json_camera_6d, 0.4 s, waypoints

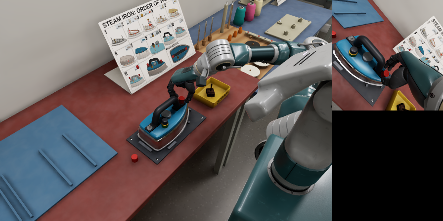R 52 -44 871, 0 69 73, -91 -30 29, 27, tips 15 25 124, 23 68 125, 7 68 125, -10 40 66, -21 39 60. Base. Camera 707, 0 -69 -72
{"arm": {"position": [0.052, -0.044, 0.871], "rotation": [-0.417, 0.660, -0.625, -0.909, -0.302, 0.287], "gripper": 0.027, "thumb": [0.015, 0.025, 0.124], "index": [0.023, 0.068, 0.125], "middle": [0.007, 0.068, 0.125], "ring": [-0.010, 0.040, 0.066], "little": [-0.021, 0.039, 0.060]}, "base": [0.000, 0.000, 0.000]}

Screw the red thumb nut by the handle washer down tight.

{"arm": {"position": [0.052, -0.043, 0.871], "rotation": [-0.418, 0.659, -0.625, -0.908, -0.303, 0.288], "gripper": 0.019, "thumb": [0.015, 0.030, 0.124], "index": [0.023, 0.064, 0.125], "middle": [0.007, 0.063, 0.125], "ring": [-0.010, 0.040, 0.066], "little": [-0.022, 0.040, 0.059]}, "base": [0.000, 0.000, 0.000]}
